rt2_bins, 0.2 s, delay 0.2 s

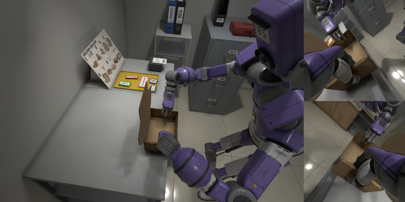R 474 -61 57, 10 0 -99, 1 100 0, 18, tips 15 28 124, 21 60 126, 4 62 125, -13 60 122. L 477 168 56, 11 0 -99, 1 100 0, 16, tips 15 -31 124, 21 -62 125, 4 -62 125, -12 -62 122. Base. Camera 519 595 805, 6 -70 -71, -99 -12 4

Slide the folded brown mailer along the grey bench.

0 128 128 128 128 128 128 241 127 131 128 128 129 127 128 125 128 129 129 129 128 128 128 128 128 128 241 128 126 128 128 127 128 128 127 128 128 130 128 128 128 128
